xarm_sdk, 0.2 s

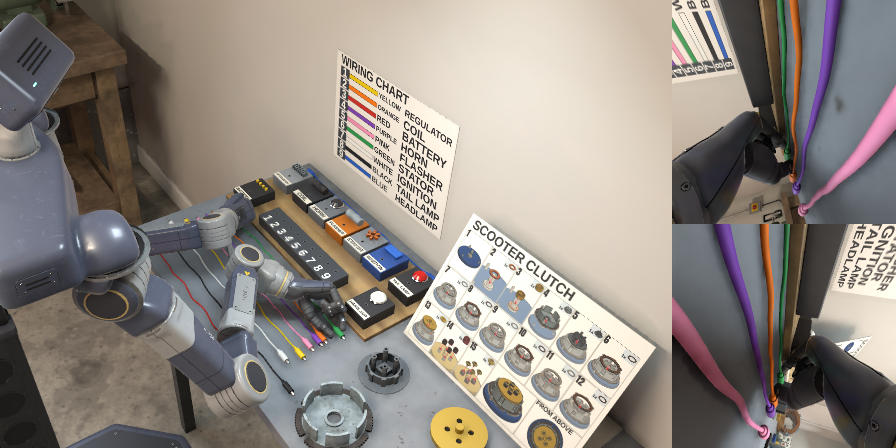R 503 -227 10, 4 -84 -55, 100 2 5, 6, tips 13 32 124, 15 63 125, 6 44 74, -10 40 66, -22 39 60. L 496 232 10, 2 84 -54, -100 -1 -5, 7, tips 13 -32 124, 15 -63 126, 6 -44 74, -10 -40 66, -22 -39 60. Base. Camera -101 -1022 1114, 46 62 -63, 82 -57 4
right.set_servo_cartesian([502.8, -226.9, 9.7, 174.7, 56.8, 86.7])
right.set_gripper_position(53)
right.move_thumb(13.0, 32.4, 123.8)
right.move_index(15.2, 63.2, 125.4)
right.move_middle(6.3, 43.5, 74.0)
right.move_ring(-10.0, 40.2, 65.7)
right.move_little(-21.6, 39.0, 59.7)
left.set_servo_cartesian([496.4, 231.9, 9.8, -175.2, 57.1, -85.5])
left.set_gripper_position(60)
left.move_thumb(13.0, -31.9, 124.3)
left.move_index(15.0, -63.4, 126.0)
left.move_middle(6.2, -43.8, 74.1)
left.move_ring(-9.8, -40.2, 65.9)
left.move_little(-21.7, -39.1, 59.6)
base.move(0.0, 0.0, 0.0)

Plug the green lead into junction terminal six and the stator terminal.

right.set_servo_cartesian([502.1, -227.1, 7.4, 175.1, 56.6, 86.9])
right.set_gripper_position(3)
right.move_thumb(15.5, 35.4, 124.8)
right.move_index(16.1, 58.3, 125.4)
right.move_middle(6.2, 43.4, 74.6)
right.move_ring(-10.0, 40.2, 65.8)
right.move_little(-21.3, 38.5, 59.5)
left.set_servo_cartesian([495.6, 232.5, 7.7, -175.7, 57.0, -85.9])
left.set_gripper_position(2)
left.move_thumb(15.1, -36.4, 124.2)
left.move_index(15.6, -56.7, 124.9)
left.move_middle(6.1, -43.9, 74.7)
left.move_ring(-9.9, -40.2, 66.5)
left.move_little(-21.4, -38.4, 59.3)
base.move(0.0, -0.1, 0.0)
